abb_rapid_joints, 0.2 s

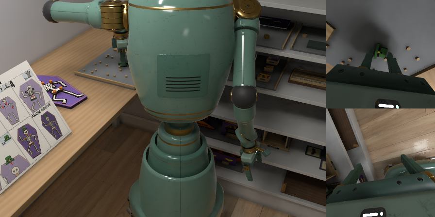R joints -41 -6 14 83 152 33 118, -29 -339 468, 0 -29 -96, -84 52 -16, 110. L joints 90 62 -104 131 97 -91 18, 364 246 813, 0 0 -100, -99 -14 0, 39. Torso joints 262. Base. Camera -1276 98 1648, 83 -2 -56, -3 -100 0
T_ROB_R: MoveAbsJ [-41.3,-6.0,14.2,83.0,152.3,32.9,118.0], vmax, fine, tool0;
T_ROB_R: g_MoveTo 110.0;
T_ROB_L: MoveAbsJ [89.8,61.6,-103.8,131.3,97.1,-91.0,17.7], vmax, fine, tool0;
T_ROB_L: g_MoveTo 38.7;
Set_torso [261.6];
Set_base [0.0,0.0,0.0];

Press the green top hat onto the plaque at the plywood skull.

T_ROB_L: MoveAbsJ [89.0,61.3,-104.0,130.8,96.0,-90.4,17.6], vmax, fine, tool0;
Set_base [0.1,0.1,0.0];
